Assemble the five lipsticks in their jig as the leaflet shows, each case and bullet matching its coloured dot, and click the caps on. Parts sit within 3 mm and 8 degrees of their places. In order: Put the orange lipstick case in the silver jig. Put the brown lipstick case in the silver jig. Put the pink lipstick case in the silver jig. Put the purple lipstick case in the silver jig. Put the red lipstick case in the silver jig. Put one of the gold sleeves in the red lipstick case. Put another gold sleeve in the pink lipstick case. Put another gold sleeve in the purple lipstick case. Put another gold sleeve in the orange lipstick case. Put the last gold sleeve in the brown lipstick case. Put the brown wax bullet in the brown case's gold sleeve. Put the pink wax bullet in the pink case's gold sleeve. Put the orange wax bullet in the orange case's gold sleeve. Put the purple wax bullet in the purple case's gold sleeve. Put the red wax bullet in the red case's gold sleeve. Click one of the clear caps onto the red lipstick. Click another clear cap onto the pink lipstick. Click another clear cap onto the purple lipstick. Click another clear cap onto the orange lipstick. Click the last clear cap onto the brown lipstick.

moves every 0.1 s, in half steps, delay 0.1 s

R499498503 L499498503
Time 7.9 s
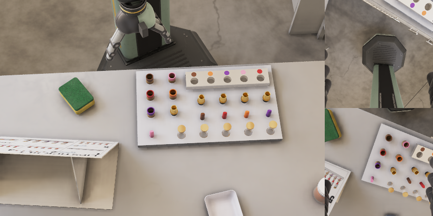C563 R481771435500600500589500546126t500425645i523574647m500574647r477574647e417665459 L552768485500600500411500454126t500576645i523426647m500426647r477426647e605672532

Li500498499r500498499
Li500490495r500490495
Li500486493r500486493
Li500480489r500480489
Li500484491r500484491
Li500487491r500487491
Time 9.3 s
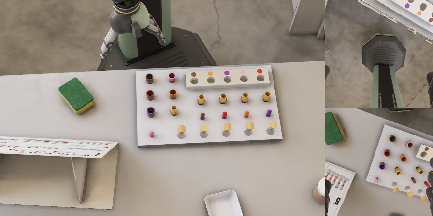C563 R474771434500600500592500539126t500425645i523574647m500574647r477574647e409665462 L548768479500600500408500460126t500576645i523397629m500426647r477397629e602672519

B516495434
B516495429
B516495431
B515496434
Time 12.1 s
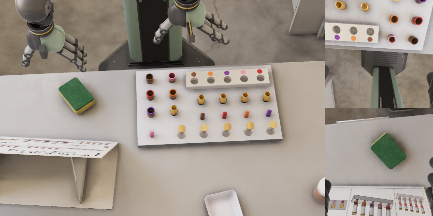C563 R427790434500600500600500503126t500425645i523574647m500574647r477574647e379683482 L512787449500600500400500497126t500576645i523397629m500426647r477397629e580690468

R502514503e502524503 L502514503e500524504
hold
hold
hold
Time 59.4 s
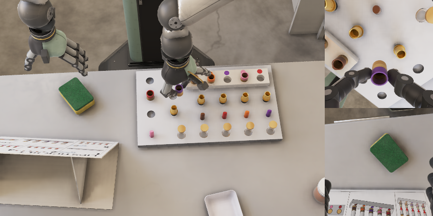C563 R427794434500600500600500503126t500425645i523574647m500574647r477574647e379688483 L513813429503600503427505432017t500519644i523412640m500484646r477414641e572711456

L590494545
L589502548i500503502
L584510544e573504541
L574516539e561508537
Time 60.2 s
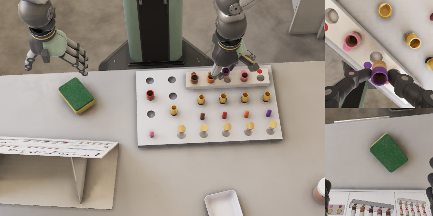C563 R427794434500600500600500502126t500425645i523574647m500574647r477574647e379688483 L542819443503600503427505432017t500519644i523415642m500484646r477416642e599714469

L503516505
L501508502
hold
hold
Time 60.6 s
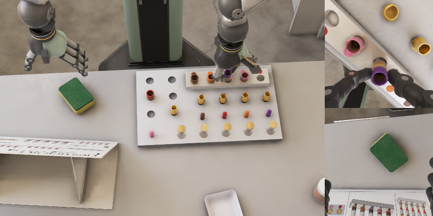C563 R427794434500600500600500503126t500425645i523574647m500574647r477574647e379688483 L543821443504600504427505432017t500519644i523415642m500484646r477416642e599716469

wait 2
L501500502
L501504502
L501506502
L501506502
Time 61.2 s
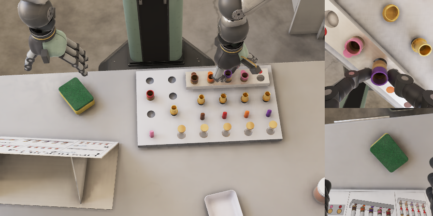C563 R427794434500600500600500503126t500425645i523574647m500574647r477574647e379688483 L543822443504600504427505432017t500519644i523415642m500484646r477416642e599716469

L501506502
L501506502
L501508502
L501510502
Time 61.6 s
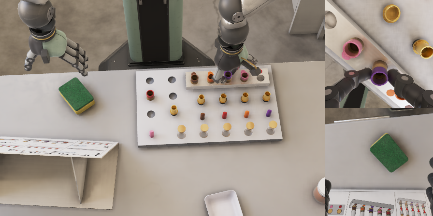C563 R427794434500600500600500503126t500425645i523574647m500574647r477574647e379688483 L543824443504600504427505432017t500519644i523415642m500484646r477416642e599717468

L501510502
L501506502
L502504503
hold
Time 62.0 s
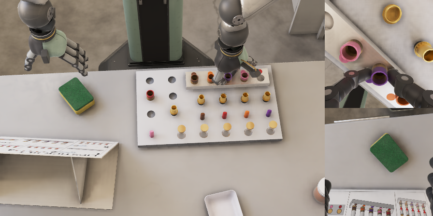C563 R427794434500600500600500502126t500425645i523574647m500574647r477574647e379688483 L543826443504600503427505432017t500519644i523415642m500484646r477416642e599718468

hold
L499500503t500498499m500503499
Lt500499500m500501500
L501500502t500501500m500499500
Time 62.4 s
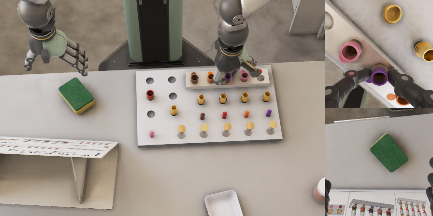C563 R427794434500600500600500502126t500425645i523574647m500574647r477574647e379688483 L543826443504600503427505432018t500519644i523415642m500483646r477416642e599718468

L501498502
L501492502t500502500m500499499
L499484503t500502500m500499500
L497468502500502500500t500506500i500499499m500495500r500499499
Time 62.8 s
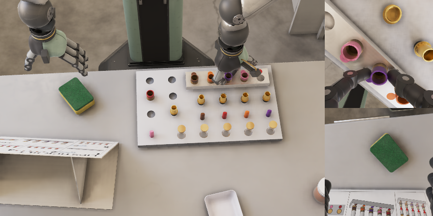C563 R427794434500600500600500503126t500425645i523574647m500574647r477574647e379688483 L543824443504600503427505432021t500521644i523415642m500482646r477416642e599718468

L492454503t500506500i500491494m500494500r500491495
L478444499i500488492m500494500r500486491
L465436496500502500500i500487491r500487491e472460496
L444440490500504500500i500490492r500490492e454458484
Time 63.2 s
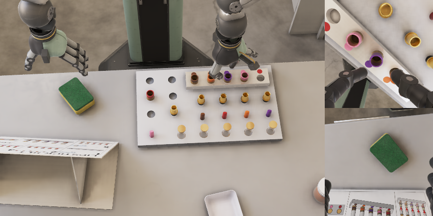C563 R427794434500600500600500503126t500425645i523574647m500574647r477574647e379688483 L539813442504600503426505433032t500526644i523405635m500476646r477405635e597711469

L427450485500504500500i500493494r500494496e437466471
L413468482500504500500r500495497
L407484480500504500500t500500501i500497498
L405500480500504500500
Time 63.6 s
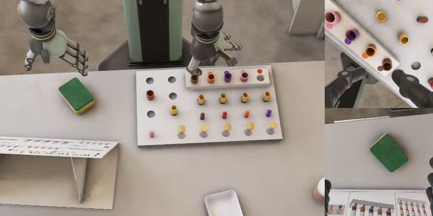C563 R427794434500600500600500502126t500425645i523574647m500574647r477574647e379688483 L521805438504600503424505436034t500527644i523398630m500475646r477398629e581706462

L406514481500504500500
L408524482500504500500r500499499
L409532484498504501500e410518467
L419540485r500498498
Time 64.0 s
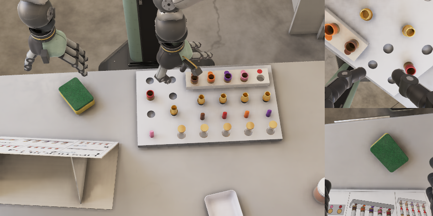C563 R427794434500600500600500502126t500425645i523574647m500574647r477574647e379688483 L500810434505600503422506438034t500527645i523397629m500475646r477399631e561709454

L434544485498502501500
L450544489
L465540494498502501500
L482532497498502501500
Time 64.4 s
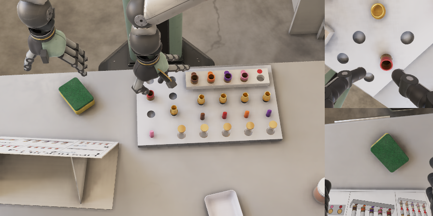C563 R426794434500600500600500502126t500425645i523574647m500574647r477574647e379688483 L488820431505600503421506439034t500527645i523397629m500475646r477399631e549715450

L493524500
hold
L502502503
hold
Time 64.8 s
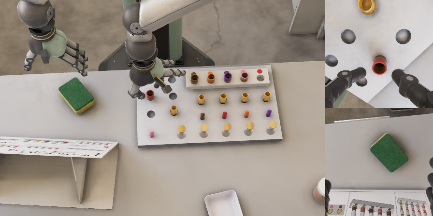C563 R426794434500600500600500503126t500425645i523574647m500574647r477574647e379688483 L487823431504600503421505439034t500527645i523397629m500475646r477399631e547717449

hold
L503512501t500496500m500502501r500498498
L503524501t500494500m500504501
L503524501m500504500
L504516502t500494500m500506500r500498498
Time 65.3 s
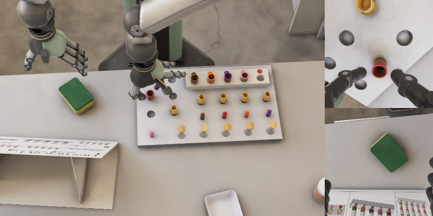C563 R426794434500600500600500502126t500425645i523574647m500574647r477574647e379688483 L487827431505600503421505439028t500523645i523397629m500477647r477399631e547720448

L502508503t500495500m500506500
L502502503t500497499m500504499r500498498
Lt500494498i500503503m500508497r500501501
L501496502i500506505r500504503
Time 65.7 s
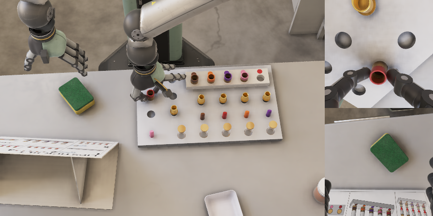C563 R426794434500600500600500503126t500425645i523574647m500574647r477574647e379688483 L487829431504600503421505439019t500519645i523397629m500482647r477400632e547721448

L503486501t500494498i500507506m500507498r500505504
L507474503i500506505r500505504
L523462507i500506504r500505504
L542454511i500504503
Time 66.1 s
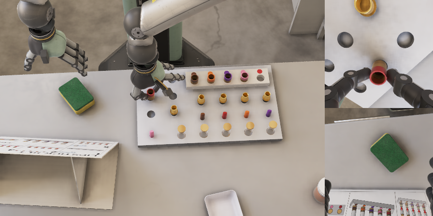C563 R426794434500600500600500502126t500425645i523574647m500574647r477574647e379688483 L488825431504600502421505439017t500518645i523404635m500483646r477405636e549718449

L569452516r500502501
L589458517501500502500i500504502e583466526
L601468517i500503502
L603476518
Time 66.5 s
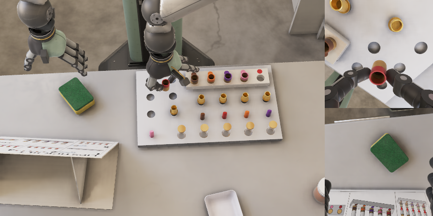C563 R426794434500600500600500503126t500425645i523574647m500574647r477574647e379688483 L501817433504600502421505439017t500518645i523408638m500483646r477410639e562712452

L605484521i500504502
L608488522i500503502
L611490522
L611492522i500503501e583498557
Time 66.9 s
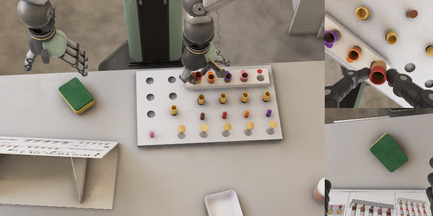C563 R427794434500600500600500502126t500425645i523574647m500574647r477574647e379688483 L527812437503600503421504439017t500518645i523413641m500483646r477412641e589710464

L611498522i500501500e582502562
L608504522e576512561
L602512519i500501500e567520557
L594516514
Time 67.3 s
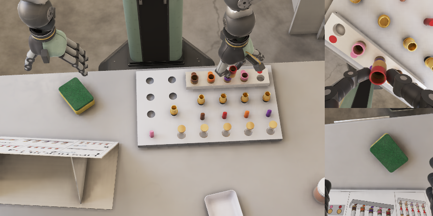C563 R427794434500600500600500503126t500425645i523574647m500574647r477574647e379688483 L551813441503600503421504439017t500518645i523414641m500483646r477412641e606712478

L577522513
L557526511
L536528508
L518526505
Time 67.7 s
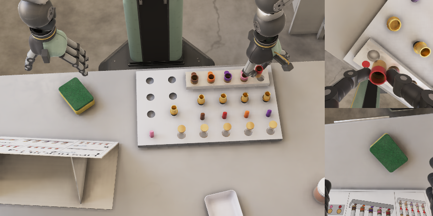C563 R427794434500600500600500502126t500425645i523574647m500574647r477574647e379688483 L565817443503600503421504439017t500518645i523416642m500483646r477412641e614716485

L507516503
L501506502499500498500
hold
hold
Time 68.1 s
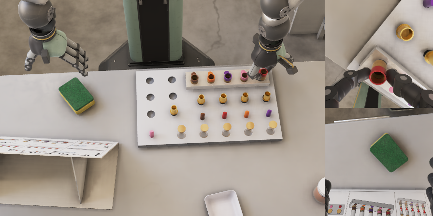C563 R427794434500600500600500502126t500425645i523574647m500574647r477574647e379688483 L568822443504600503421505439017t500518645i523416642m500483646r477412641e615718485

hold
R499498503
L498498501
L497498502
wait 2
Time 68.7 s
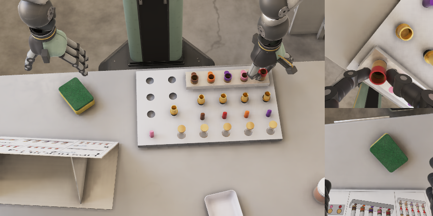C563 R427794434500600500600500503126t500425645i523574647m500574647r477574647e379688483 L567821443504600503421505439017t500518645i523416642m500483646r477412641e615718485

hold
L499500503
hold
L499502503
L499504503
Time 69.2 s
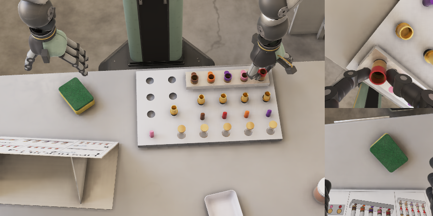C563 R427794434500600500600500502126t500425645i523574647m500574647r477574647e379688483 L567822444504600503421505439017t500518645i523416642m500483646r477412641e615719485

L499506503
L498506501
L498506501
L498508501
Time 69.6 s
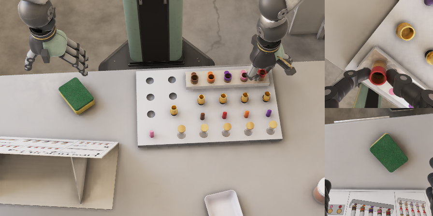C563 R427794434500600500600500502126t500425645i523574647m500574647r477574647e379688483 L567824444504600503421505439017t500518645i523416642m500483646r477412641e614719484

L499510503
L499510503
L499506503e502514496
L499502503e502518496
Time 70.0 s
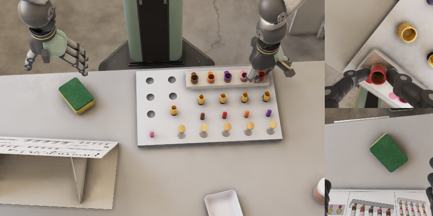C563 R427794434500600500600500502126t500425645i523574647m500574647r477574647e379688483 L567826444504600503421505439017t500518645i523416642m500483646r477412641e614720484

L499502503
hold
hold
L499500503t500498500m500504499r500497498
L499498503t500501500m500501500r500499500
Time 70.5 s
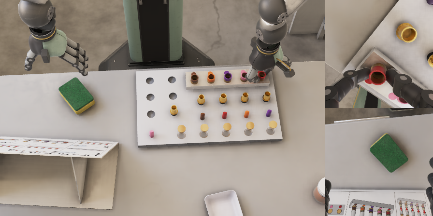C563 R427794434500600500600500503126t500425645i523574647m500574647r477574647e379688483 L567826443504600502421505439017t500517644i523416642m500482646r477412641e615722484

Lm500499500
L499498503t500501500
L499490503t500501500m500499500
L499478503500502500500t500502500i500499499m500499500
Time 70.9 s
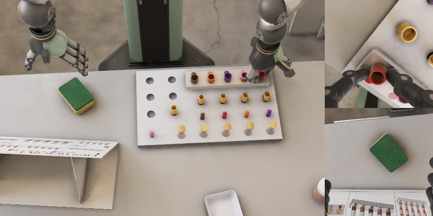C563 R427794434500600500600500502126t500425645i523574647m500574647r477574647e379688483 L567826444504600503421505439020t500519645i523416642m500481647r477412641e615722484

L499462498500506500500t500506500i500498499m500495500
L500454488500510500500t500506500i500491495r500492495
L506460468500514500500i500487492r500490493
L510476451500514500500t500503500i500487491r500490493
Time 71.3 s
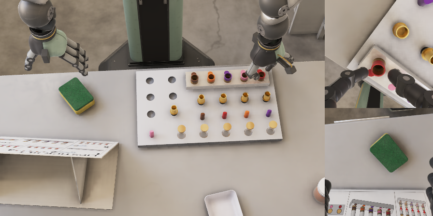C563 R427794434500600500600500503126t500425645i523574647m500574647r477574647e379688483 L567818441504600502417505444029t500523645i523411639m500477647r477409638e615719485

L513498445500514500500i500491493r500491493
L511516450500514500500i500493495
L509522466500510500500
L504516481499506498500r500497497
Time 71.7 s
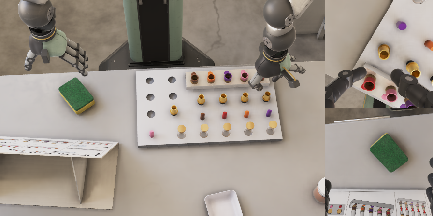C563 R427794434500600500600500502126t500425645i523574647m500574647r477574647e379688483 L569818431504600503412505452032t500525645i523400631m500476647r477400632e612719481

L503508493
L500502500
Lr500497497e495494496
Li500500499
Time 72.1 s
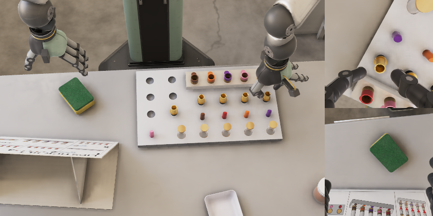C563 R427794434500600500600500503126t500425645i523574647m500574647r477574647e379688483 L570820428505600502411505454032t500525645i523398630m500476647r477400632e610719478

hold
L499500503t500499500m500502500r500497497
L498510501t500495500m500506500
L497522502t500492500m500509500
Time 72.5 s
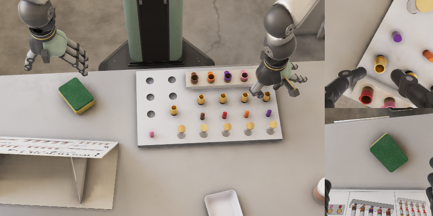C563 R427794434500600500600500502126t500425645i523574647m500574647r477574647e379688483 L570821428505600502411505454031t500525645i523401633m500476647r477400632e610719478

L498524501t500495500m500506500
L501518502t500495500m500506500
L501508502t500495500
L499502503t500497499i500496497m500505498r500497498
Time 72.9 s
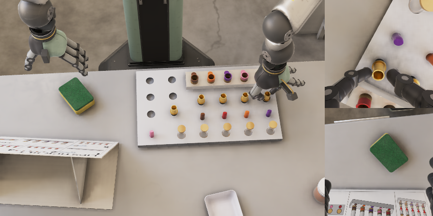C563 R427794434500600500600500503126t500425645i523574647m500574647r477574647e379688483 L570825428505600502411505454017t500519645i523402633m500484647r477401632e609721477

Lt500499500i500496496m500502499r500497497
L499496503t500499499m500505498
L501488502t500495499i500501500m500508498r500502501
L502476503i500506505r500506505
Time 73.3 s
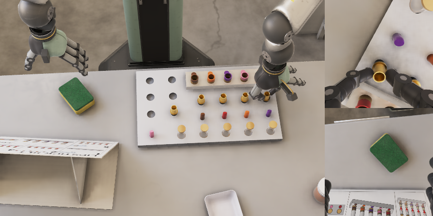C563 R427794434500600500600500503126t500425645i523574647m500574647r477574647e379688483 L570825428505600502411505454014t500517645i523399630m500486646r477399630e610721477

L499460510i500506505
L496448519i500506505r500506505
L492448536i500507505r500506505
L490454551i500507504r500507505
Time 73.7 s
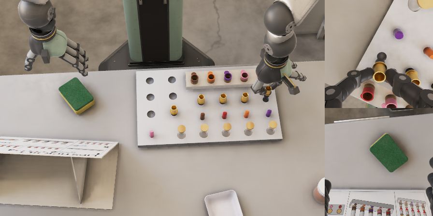C563 R427794434500600500600500503126t500425645i523574647m500574647r477574647e379688483 L569817431505600502411505454012t500517645i523405635m500487647r477405635e612717482

L490470556t500496498i500507504
L490486549i500507504r500501501e511494521
L492502536i500504503r500501501e507498512
L493512523e503504501
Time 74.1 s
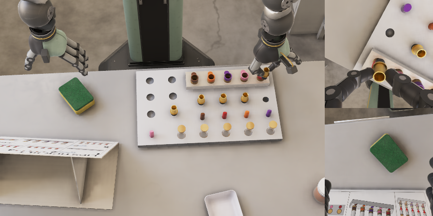C563 R427794434500600500600500502126t500425645i523574647m500574647r477574647e379688483 L568812441505600502411505454012t500517645i523413640m500487647r477409639e615716487

L497510511r500499499
L498506504
L499502503
hold
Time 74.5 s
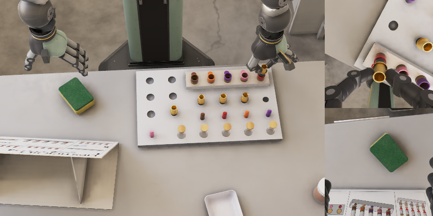C563 R427794434500600500600500503126t500425645i523574647m500574647r477574647e379688483 L567814443505600502411505454012t500517644i523415642m500487647r477411640e615717487

hold
hold
L498500504
L496500505
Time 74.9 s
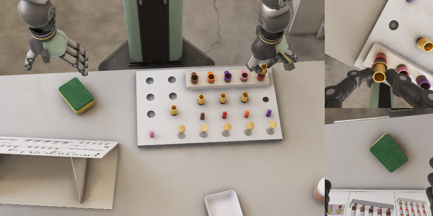C563 R427794434500600500600500503126t500425645i523574647m500574647r477574647e379688483 L567814443505600502411505454012t500517644i523415642m500487647r477412641e616717487

L498502504
L499504503
L499504503
L499504503
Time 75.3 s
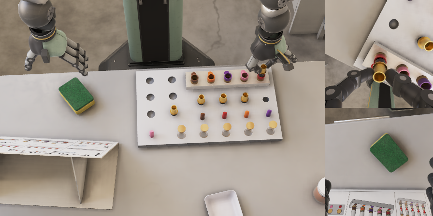C563 R427794434500600500600500502126t500425645i523574647m500574647r477574647e379688483 L567815444505600502411505454012t500517644i523415642m500487647r477412641e616717487

L499508503
L499510503
L499512503
L499514503
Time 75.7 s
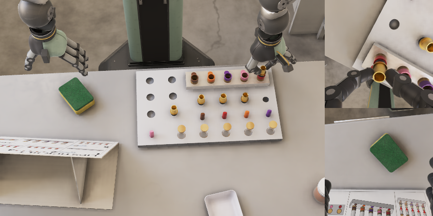C563 R427794434500600500600500503126t500425645i523574647m500574647r477574647e379688483 L567817444505600502411505454012t500517644i523415642m500487647r477412641e616719486

L499512503
L499506503
L499502503
hold
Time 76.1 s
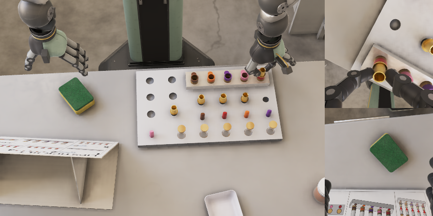C563 R427794434500600500600500503126t500425645i523574647m500574647r477574647e379688483 L567819444505600502411505454012t500517644i523415642m500487647r477412641e616719486

hold
Lt500497499m500505498r500497498
Lt500499500m500502500r500499499
L498496501t500501500m500499500r500499500
hold
L499492503t500501500m500499500r500499499
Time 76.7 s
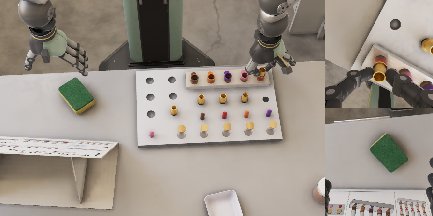C563 R427794434500600500600500502126t500425645i523574647m500574647r477574647e379688483 L567819444505600502411505454014t500517645i523415642m500485647r477413641e616719486

L497484502500502500500t500501500
L493472497500504500500t500503500m500497500r500502501
L489464490500508500500t500507500i500494496m500493500r500496498
L477470474500514500500i500489492r500490493
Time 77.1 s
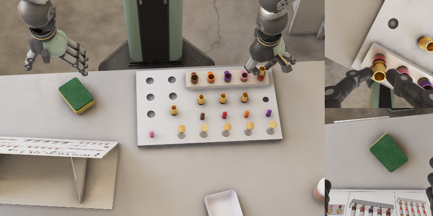C563 R427794434500600500600500503126t500425645i523574647m500574647r477574647e379688483 L566815443505600502410505456018t500519645i523415642m500484647r477413641e615717486

L467482459500518500500t500504500i500487491r500488491e461476461
L462502451500520500500i500489492
L461516446500522500500i500493495r500493494
L465526456500518500500i500495496
